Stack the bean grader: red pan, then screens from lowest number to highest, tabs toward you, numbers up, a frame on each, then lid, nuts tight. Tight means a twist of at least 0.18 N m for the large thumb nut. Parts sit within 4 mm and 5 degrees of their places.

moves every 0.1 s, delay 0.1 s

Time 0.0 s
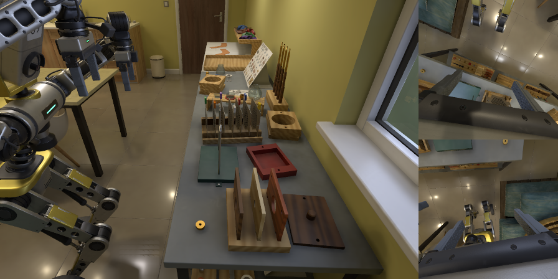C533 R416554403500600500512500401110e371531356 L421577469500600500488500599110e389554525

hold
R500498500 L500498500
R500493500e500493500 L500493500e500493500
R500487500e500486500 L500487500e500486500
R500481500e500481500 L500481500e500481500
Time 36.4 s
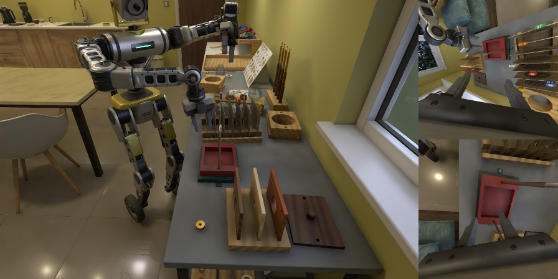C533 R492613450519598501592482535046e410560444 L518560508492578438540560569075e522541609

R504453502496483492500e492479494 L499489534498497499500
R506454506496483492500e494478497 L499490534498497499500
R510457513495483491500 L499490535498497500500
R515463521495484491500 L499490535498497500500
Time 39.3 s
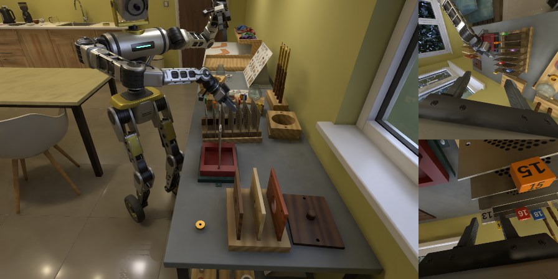C533 R529616497569572503496500600046e428565461 L517547561506569427531568567075e496567642

R500506500
hold
hold
R500500500500500500460
R500500500500500500460
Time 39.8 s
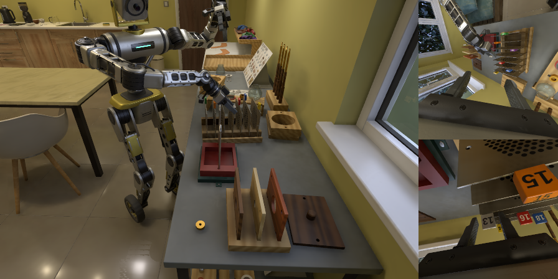C533 R529618497569572503496500600046e428567461 L517547561505569427531568567075e496567642

R500500500500500500460
R500500500500500500490
R500500500500500500490
R500500500500500500490
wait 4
R498496500
R497492500
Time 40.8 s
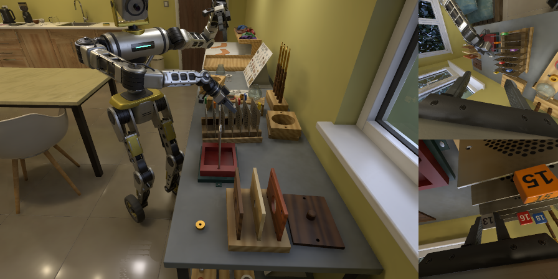C533 R529618497569572503496500600026e428567461 L517547561505569427531568567075e496567642

R497488500
R498486500
R499482500
R499476501
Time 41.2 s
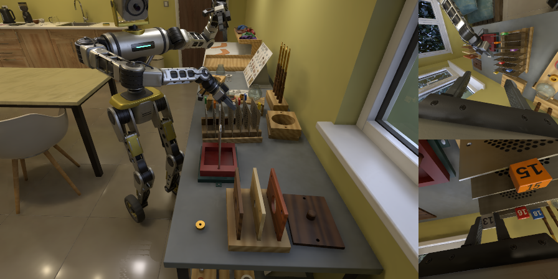C533 R528614497570571502497500600026e428564460 L517548561505569427531568567075e496567642

R499465501
R499454500
R500447500
R501445500
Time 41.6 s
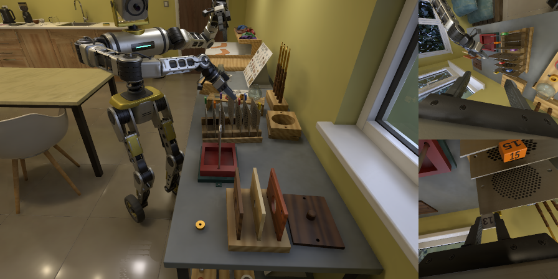C533 R528599497569572503496500600026e428556459 L517547561505569427531568567075e496567642

R502445500e500469503
R501445500
R501446500
R501446500
